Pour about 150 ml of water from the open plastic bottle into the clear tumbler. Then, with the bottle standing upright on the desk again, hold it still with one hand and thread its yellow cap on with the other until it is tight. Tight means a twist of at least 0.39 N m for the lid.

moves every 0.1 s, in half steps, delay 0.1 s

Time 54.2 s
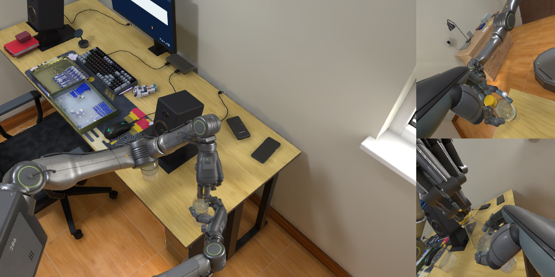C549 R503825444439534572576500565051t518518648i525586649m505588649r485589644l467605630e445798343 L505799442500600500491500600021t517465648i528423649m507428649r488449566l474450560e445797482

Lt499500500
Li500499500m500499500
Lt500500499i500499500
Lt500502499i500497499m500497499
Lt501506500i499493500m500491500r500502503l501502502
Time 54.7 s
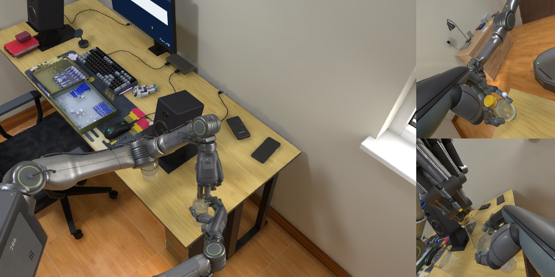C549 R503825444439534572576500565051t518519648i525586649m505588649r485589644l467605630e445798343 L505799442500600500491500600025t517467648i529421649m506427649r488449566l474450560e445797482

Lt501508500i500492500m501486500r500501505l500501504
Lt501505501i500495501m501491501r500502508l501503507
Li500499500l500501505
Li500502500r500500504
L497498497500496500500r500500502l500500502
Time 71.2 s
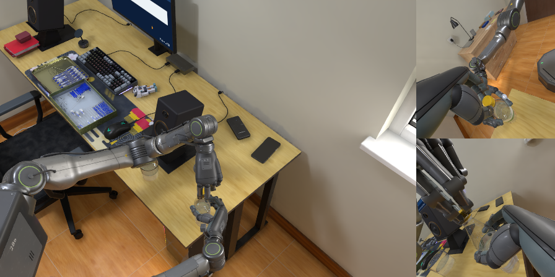C549 R504825445442534574578498563047t519519648i525583648m505585649r485589644l467605630e444800343 L504800442501600499486501599021t518465647i528425650m505427648r488449567l474450561e443799484

Lt501500500i500499500m500499500
Rt500539489i500485496m500492497 Lt499500500i499499500
L495498497t499500500m500499500
Lt498501500i499500500m500499500
Lt498503499i499497499m500496500
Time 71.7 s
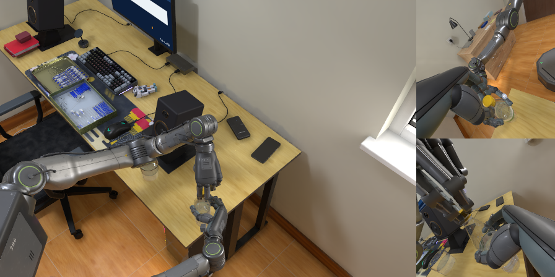C549 R504825445441534573577499563047t518520648i525583648m505586649r485589644l467605630e444799343 L504799442501600500487500599025t520467648i528422650m505426648r488449567l474450561e443799483

Rt500536490i500483496m500490497 Lt498507499i500492499m501492500r500502503l501502503
Lt499509500i500491500m502487500r500503505l500502503
Lt500508501i501492500m502485500r500502508l501502507
Lt500504501m502493501r500501506l500501504
Lm501499500r500500505
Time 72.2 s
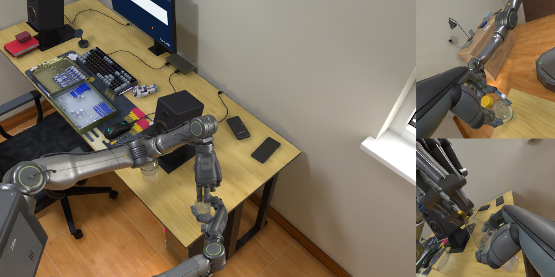C549 R504825444440534573577499564046t518522647i525584649m505587650r485591645l467605630e445798343 L504800442501600500488500599046t518476648i528413650m507412649r488452572l474452564e443799483

Lm500503500l500500502
Lm500502500r500500503
Ll501500502
Ll501500502
hold
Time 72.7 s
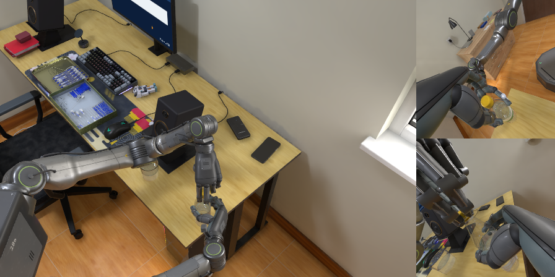C549 R504825444440534573577499564046t518522647i526584649m505587650r485591645l467605630e445798343 L504800442501600500488500599048t518478648i528412649m507411649r488452578l474453569e443799483

hold
Rt500523495i499488497m500493498r501495499
Rt500505500i500497500m500498500r500499500 Ll500501501
Rt500499500i500501500m500501500r500501500
Rl500501500
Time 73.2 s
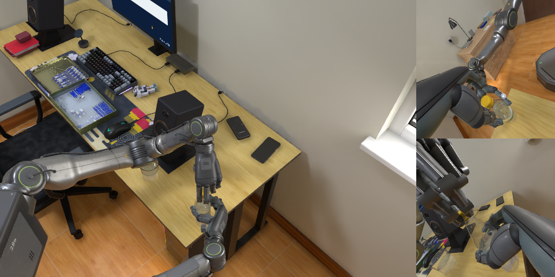C549 R504825444440534573577499564048t518521648i525585649m505588650r485591645l467605630e445798343 L504800442501600500488500599048t518478648i528412649m508411649r488452578l475453570e443799483

Rt500501500i500501500m500501500r500501500l500502499
Rt500501500
Rt500498500i500503500m500503500r500503500l500504498
Rt500495500i500509500m500508499r500507500l500508497
Rt500491500i500514500m500512499r500511500
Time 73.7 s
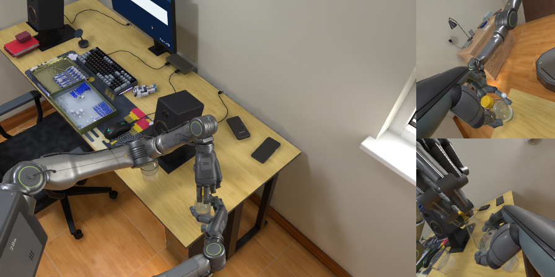C549 R504825444440534573577499564053t518518648i525588649m505591650r485594645l468603631e445798343 L504800442501600500488500599048t518478648i528412649m508411649r488452578l474454571e443799483

Rt500490500i500513500m500511499r500511500l499512495
Rt500490500i500511500m499509500r500510500l498515493
Rt500490500i500509500m499508500r500509500
Rt500492500i499508500m500508500r500508500l499510495
Rt500496500r500504500l499507497
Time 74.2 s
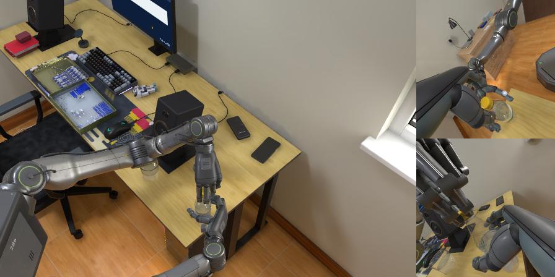C549 R504825444440534573577499564084t518504648i526606649m505606649r485610645l468616626e445798343 L504800442501600500488500599048t518478648i528412649m508411649r488452578l474454571e443799483

Rr500501500
Rr500498500
hold
hold
Rl500499501
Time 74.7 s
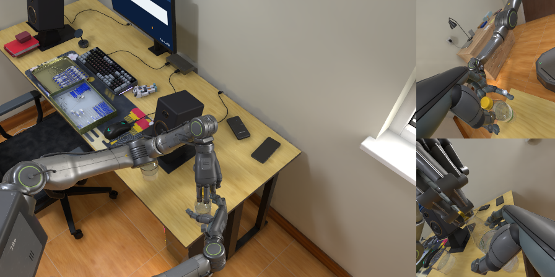C549 R504825444440534573577499564093t518500648i525611649m505612649r485613645l467623622e445798343 L504800442501600500488500599048t518478648i528412649m508411649r488452578l474454571e443799483

R492494494
R500494484l500498501 L498482499
R513492470500502500500l500498501 L498464499500498500500
R528490449500504500500l500498501 L490442501500490500500
R539488436500504500500l500498501 L482430501500480500500
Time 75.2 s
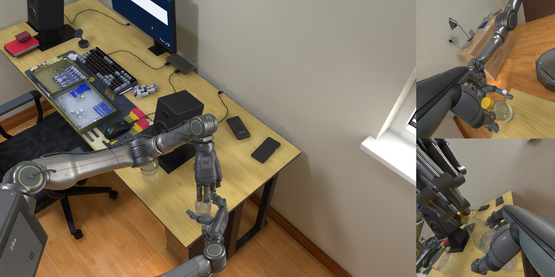C549 R505825443440534573577499564093t518500648i525611649m505612649r485612645l467621624e445798342 L504797443501600500487500599048t518478648i528412649m508411649r488452578l474454571e444797483

R545486426500506500500 L472426503500472500500
R546484424500508500500l500498501 L470430504498468501500
R539486430l500498501 L472440503498472501500
R528490443500506500500l501497502 L478454502499478502500
R517492462 L486470502501486502500
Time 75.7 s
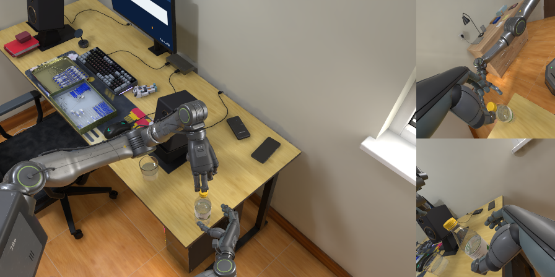C549 R516823428444534575580499560093t518500648i525611649m505612649r485612645l467618625e450798334 L499783443501600500469500595048t518478648i528412649m508411649r488452578l474454571e442789490

Rl500498501
R497496490l500498501
hold
hold
hold
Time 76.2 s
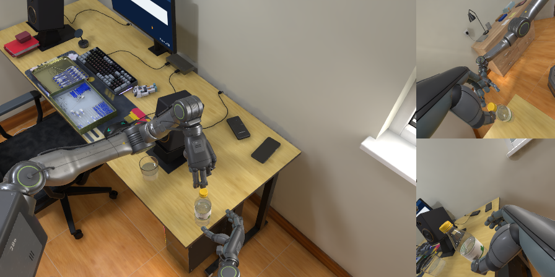C549 R519822424445534576581500559093t518500648i525611649m505612649r485612645l467614627e451797331 L498780444500600500463500593048t518478648i528412649m508411649r488452578l474454571e442787492

hold
hold
hold
hold
hold
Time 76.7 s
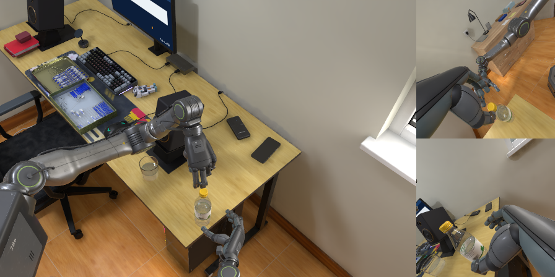C549 R519822424445534576581500559093t518500648i525611649m505612649r485612645l467614627e451798331 L498780444500600500463500593048t518478648i528412649m508411649r488452578l474454571e442787491

hold
hold
hold
hold
hold
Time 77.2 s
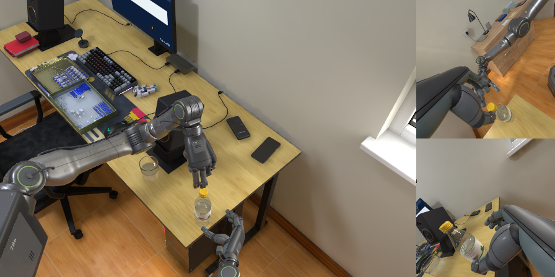C549 R519822424445534576581500559093t518500648i525611649m505612649r485612645l467614627e451798331 L498780444500600500463500593048t518478648i528412649m508411649r488452578l474454571e442787491

hold
hold
hold
hold
hold
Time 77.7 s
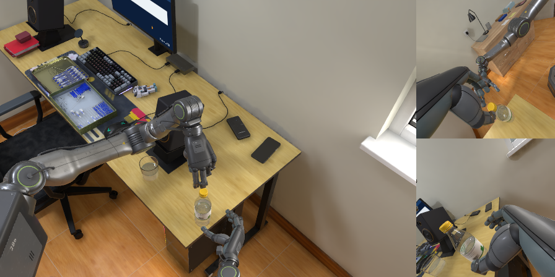C549 R519822424445534576581500559093t518500648i525611649m505612649r485612645l467614627e451798331 L498780444500600500463500593048t518478648i528412649m508411649r488452578l474454571e442787491

done
